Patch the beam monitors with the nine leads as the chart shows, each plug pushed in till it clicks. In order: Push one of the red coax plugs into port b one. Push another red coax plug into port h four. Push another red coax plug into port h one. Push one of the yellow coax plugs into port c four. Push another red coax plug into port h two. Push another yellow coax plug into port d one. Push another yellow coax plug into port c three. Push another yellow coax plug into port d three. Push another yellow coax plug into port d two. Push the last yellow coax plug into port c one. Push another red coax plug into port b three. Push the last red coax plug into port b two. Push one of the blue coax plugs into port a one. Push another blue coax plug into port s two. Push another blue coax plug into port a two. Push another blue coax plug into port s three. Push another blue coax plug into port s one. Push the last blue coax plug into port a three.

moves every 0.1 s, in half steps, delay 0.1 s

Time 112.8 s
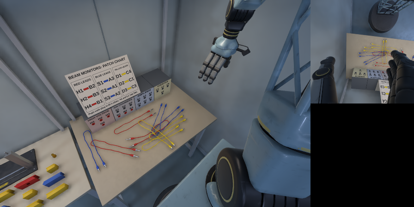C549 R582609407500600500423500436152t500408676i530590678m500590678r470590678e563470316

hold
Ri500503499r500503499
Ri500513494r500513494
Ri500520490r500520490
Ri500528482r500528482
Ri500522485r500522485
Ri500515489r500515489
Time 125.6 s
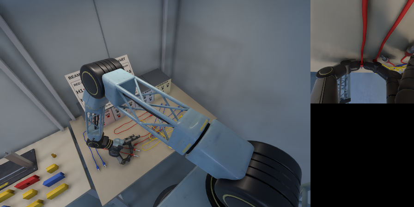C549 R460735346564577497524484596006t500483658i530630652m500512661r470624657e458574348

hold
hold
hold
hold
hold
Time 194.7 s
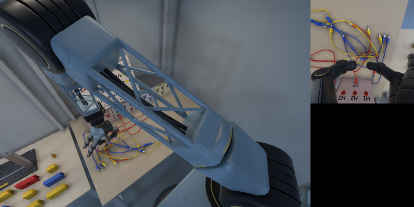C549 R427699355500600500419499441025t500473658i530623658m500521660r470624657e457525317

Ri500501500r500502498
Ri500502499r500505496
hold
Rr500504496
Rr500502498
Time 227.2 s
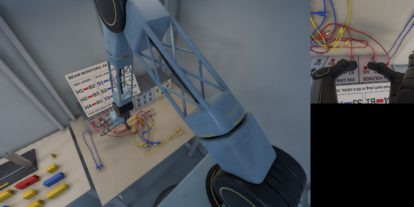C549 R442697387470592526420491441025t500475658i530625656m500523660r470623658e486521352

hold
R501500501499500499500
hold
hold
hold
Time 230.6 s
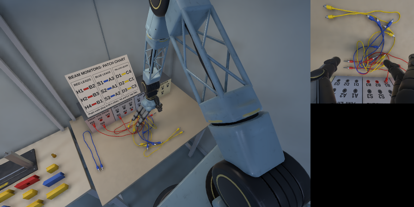C549 R490698403496600503418498443120t500427676i530625656m500570678r470623658e513519368

R425538524514516528500t500510500m500489500
R422542524517518531500m500489500
R431536522516516527500t500505500m500489500
R446526514511512520500t500505500m500489500
R463518512509506511500t500507500m500488500
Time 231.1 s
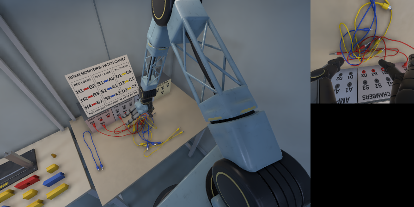C549 R473707408477596516413487453094t500437676i530625656m500554678r470623658e516529375

R482508507t500508499m500488496
Rt500509500m500488491
R500500500t500509500m500489487
Rt500508500m500490486
Rt500509496m500490490
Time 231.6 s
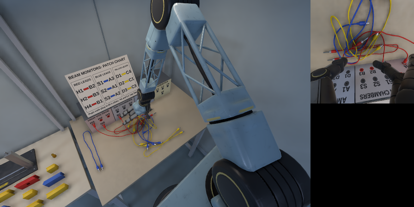C549 R472708409476596517413487453063t500448676i530625656m500535663r470623658e515531376

Rt500510491m500490495
Rt500511487m500490499
Rt500511485m500490500
Rt500510489m500495500
Rt500508494m500494500
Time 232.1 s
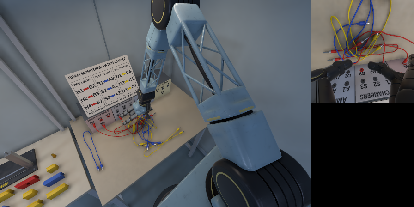C549 R472708409476596517413487453035t500464660i530625656m500523660r470623658e515531376

Rt500506498
Rt500506501
Rt500505501
Rt500507501
hold
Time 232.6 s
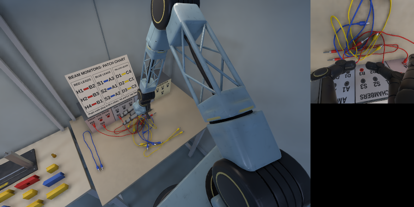C549 R472708409476596517413487453022t500474658i530625656m500519660r470623658e515531376

Rt500505500
Rt500501499m500499499
R497506503t500503498i500497503m500492497r500500499
R493520507500498500500t500502500i500500501m500497500r500502498
R485538513500494494500t500504500r500502498
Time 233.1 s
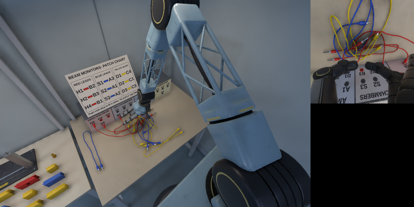C549 R471710410476596517413487452013t500478658i530625657m500514659r470621660e515533376

R479552518501488490500t500502500m500498500
R476562521501484487500t500507497i500497503m500490495r500500499
R480566523501484487500t500502500i500501499m500501500r500503497
R486566520501488490500r500505496
R487566513501492493500r500503497
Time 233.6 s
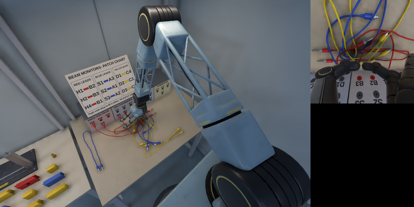C549 R466724415483597515418494443008t500482657i530624658m500513659r470620661e502547377

R490558507501496496500r500505496
R494542503
R499524501
hold
hold
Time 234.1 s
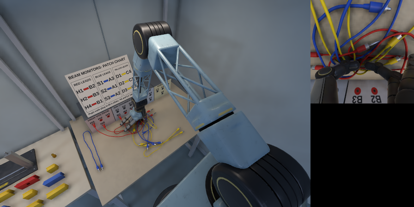C549 R465734416485598515419496441011t500482658i530625657m500516660r470625657e498556378

R500502500
hold
hold
Rt500500501
hold
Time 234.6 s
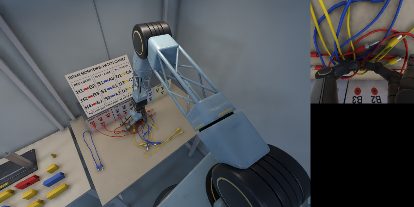C549 R465734416485598515419496441011t500482657i530625657m500516660r470625657e498556378

hold
hold
hold
hold
hold
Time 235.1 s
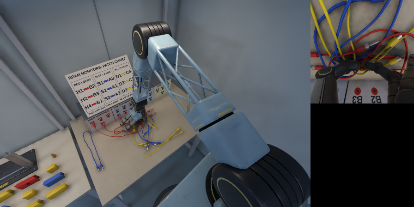C549 R465734416485598515419496441011t500482658i530625657m500516660r470625657e498556378

hold
hold
hold
hold
hold
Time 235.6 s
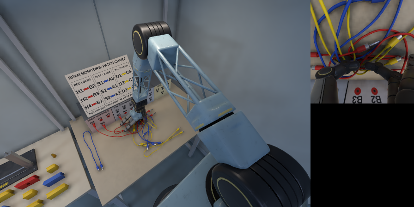C549 R465734416485598515419496441011t500482658i530625657m500516660r470625657e498556378

hold
hold
hold
hold
hold
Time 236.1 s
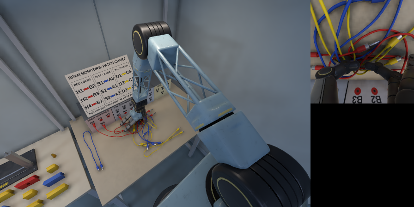C549 R465734416485598515419496441011t500482658i530625657m500516660r470625657e498556378

hold
hold
R501502501
R503504503
hold
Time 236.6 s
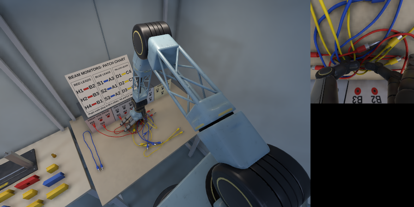C549 R465734416485598515419496441010t500482658i530625657m500516660r470625657e498556378

hold
hold
hold
hold
Rt500503500m500497500
Rt500504500m500495500
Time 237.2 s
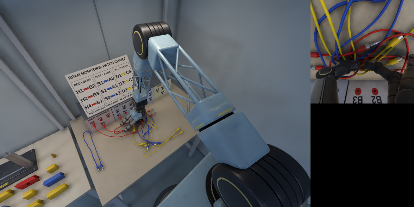C549 R465734416485598515419496441010t500483658i530625657m500516660r470625657e498556378

Rt500504500
Rt500504500m500495500
Rt500504500m500495500
Rm500495500
Rt500499500m500494500
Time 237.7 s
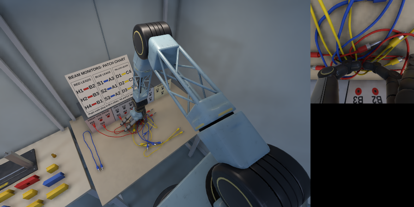C549 R466734416485598515419496441000t500487658i530625657m500510661r470625657e499556378

Rm500494499
Rm500493499
Rt500507497i500498502m500490493r500497502
Rt500513493i500494505m500482486r500494505
Rt500518489i500493506m500475480r500493506
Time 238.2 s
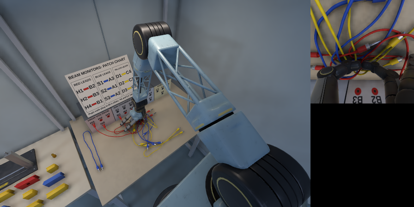C549 R465734416485598515419496441000t500486658i530623658m500506661r470622659e498556378

Ri500492506r500492506
Ri500492506r500492506
Rt500517490i500492506r500492506
Ri500492505r500492505
Ri500492505r500492505
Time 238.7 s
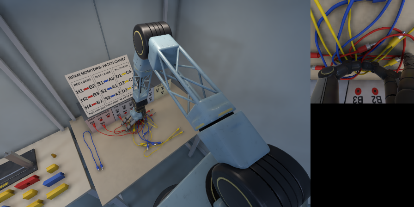C549 R465734416484598515419496441000t500487658i530613666m500506660r470613666e499556378

Ri500492505r500492505
Rt500517489i500492505r500492505
Ri500492505r500492505
Ri500492505r500492505
Ri500492505r500492505
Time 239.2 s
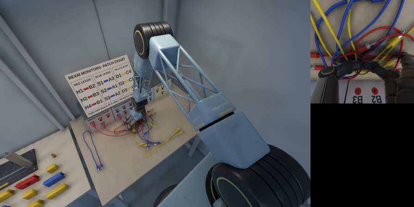C549 R465734416484598515419496441000t500487658i530608669m500506660r470607670e499556379

R501498501i500492505r500492505
R501488501i500492505r500492504
R503474500503500500500i500492504r500494503
R503458494503500503500
R501448487503500506500i500497501r500495502
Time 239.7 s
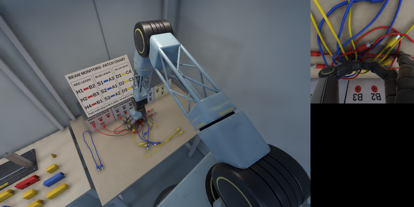C549 R465729416483597516419496441000t500487658i530599674m500507661r470600674e500552378

R501446482i500496502
R501448479501500504500i500496502r500496502
R501454479501500504500
R501462482
R501472487500500503500
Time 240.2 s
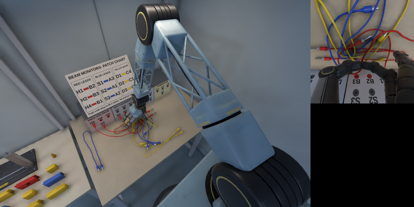C549 R466718411480596518419494441000t500487658i530595676m500507661r470595676e504540375

R500484492
R500492497
hold
R500500500
hold
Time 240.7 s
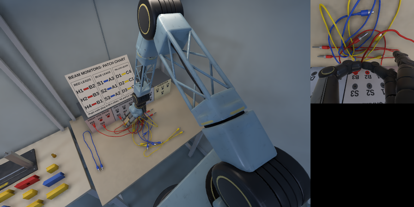C549 R466714410479596517419493441000t500487658i530595676m500507661r470595677e505537374

hold
hold
hold
hold
hold
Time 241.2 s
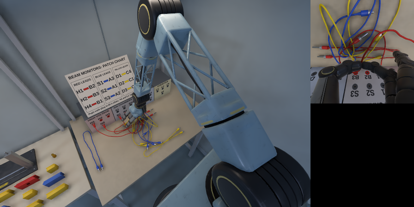C549 R466715410479596517419493441000t500487658i530595676m500507661r470595677e505538374

hold
hold
hold
R499486493
R497468489
R493444482500502500500
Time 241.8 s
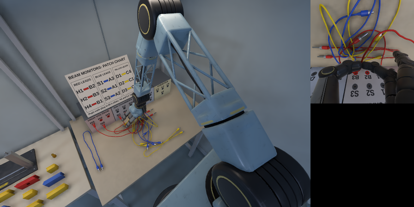C549 R465713409479596517419493441000t500487658i530595676m500507661r470595677e505535373

R490428479500504500500
R486416475500504500500
R484410473500504500500
R486410472500506500500
R486412469499506499500
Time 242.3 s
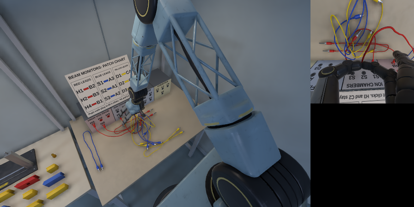C549 R462691403479596519417493445000t500487658i530595676m500507661r470595677e504516361

R483414466499506499500
R479416465499506499500
R474418463500506500500
R474420461500506500500
R471422458500506500500e483440415
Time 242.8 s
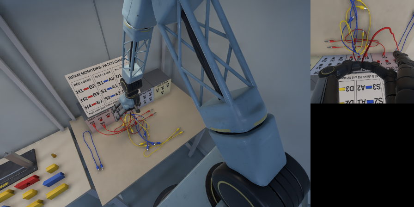C549 R457670394480596520414492449000t500487658i530595676m500507661r470595677e504499344

R471424455499508499500e480446412
R464424451499506499500e483448410
R466424449500506497500e491450410
R469428452501506499500e495456414
R470430456500506500500e498460417
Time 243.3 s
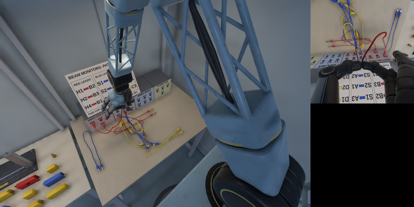C549 R450653383482596520412493454000t500487658i530595676m500507661r470595677e501486322

R473436459e501466428
R477446463499502499500m500474481e505472441
R484462473
R489474483
R493486493
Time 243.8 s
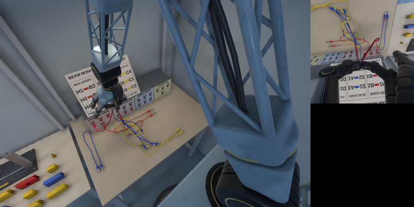C549 R444640374482596521411493456000t500487658i530595676m500507661r470595677e502479308

hold
R500500500
hold
hold
hold
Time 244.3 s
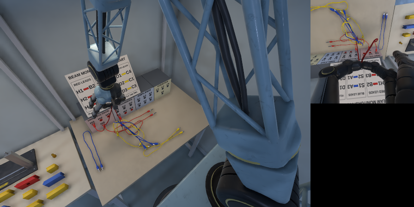C549 R443638373482596521411493456000t500488658i530595676m500507661r470595677e502479308

hold
hold
hold
hold
hold
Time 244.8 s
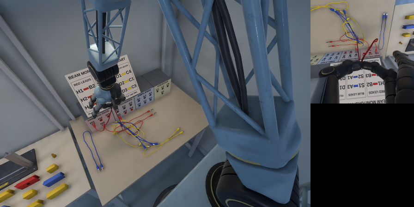C549 R443639373482596521411493456000t500488658i530595676m500507661r470595677e502479308

hold
hold
hold
hold
hold
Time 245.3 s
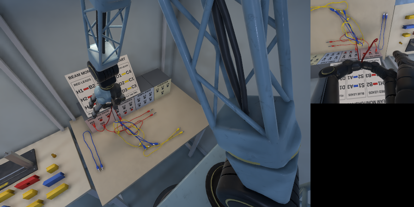C549 R443639373482596521411493456000t500488658i530595676m500507661r470595677e502479308

hold
hold
hold
hold
hold
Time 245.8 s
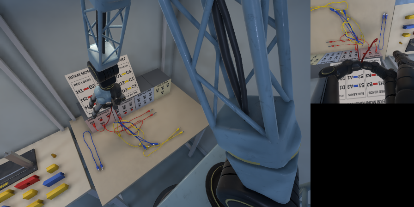C549 R443639373482596521411493456000t500488658i530595676m500507661r470595677e502479308

hold
hold
hold
hold
hold
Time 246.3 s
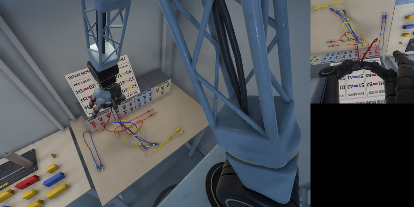C549 R443639373482596521411493456000t500488658i530595676m500507661r470595677e502479308

hold
hold
hold
hold
R500556500
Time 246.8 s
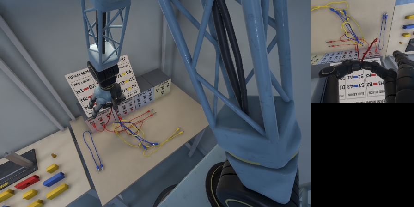C549 R443639373482596521411493456000t500488658i530595676m500507661r470595677e502479308

R499614501
R497650503
R496568501
R500452497501500501500
R500362497
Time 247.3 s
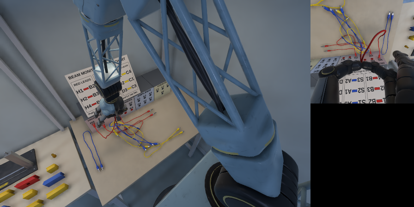C549 R442658374483596520410493456000t500488658i530595677m500507661r470595677e494488316

R500346497
R494414503e539462449
R494528503
R497622500
R500656500
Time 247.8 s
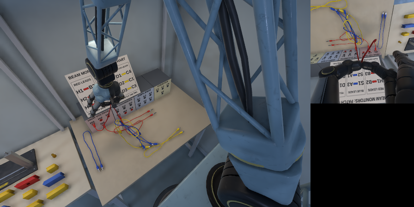C549 R442642373482596521410493456000t500488658i530595677m500507661r470595677e497483311

R503612500
R507498496
R504396496
R506348497
R507362499
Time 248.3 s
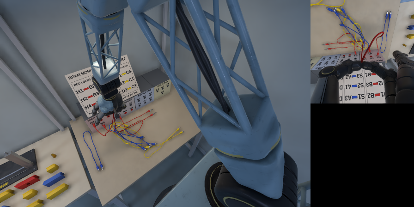C549 R443642373482596521411493456000t500488658i530595677m500507661r470595677e500481310

R501458501e520480474
R501570501e456532530
R500644500
R500654503
hold
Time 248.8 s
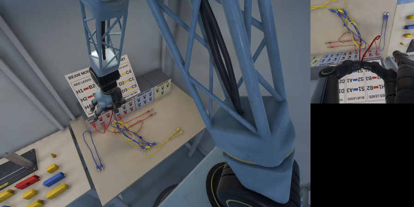C549 R443652373483596521410493456000t500488658i530595677m500507661r470595677e493488316

R507474499
R504382499
R506350500
R506378503
R499480504
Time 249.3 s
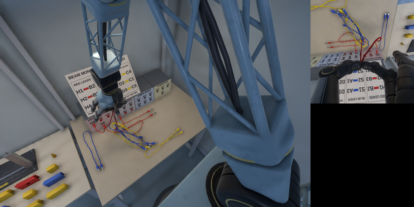C549 R444635373481596521411493456000t500488658i530595677m500507661r470595677e504478306

R496584501
R494646500
R494648500
R501566496
R503452494
